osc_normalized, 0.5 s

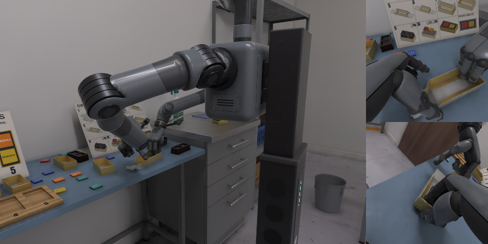R 487 -40 819, 0 4 -100, -10 99 4, 0, tips 17 40 122, 24 56 123, 6 54 124, -14 43 57. L 492 93 854, -8 -50 -86, -100 9 5, 57, tips 17 3 124, 28 -97 126, 6 -44 75, -13 -40 67. Base. Camera -266 852 1229, 54 -81 -21, -83 -55 -2

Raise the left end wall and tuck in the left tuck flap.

[-0.005, -0.002, 0.000, -0.008, 0.008, 0.004, 1.00, 0.000, 0.000, 0.000, 0.000, 0.000, 0.000, 0.000, 0.000, 0.000, 0.000, 0.000, 0.000, -0.004, 0.000, -0.005, 0.003, -0.002, -0.005, 0.05, 0.001, -0.058, 0.007, -0.004, 0.028, 0.012, 0.000, 0.000, -0.011, 0.000, 0.000, -0.010, 0.000, 0.000, 0.000]
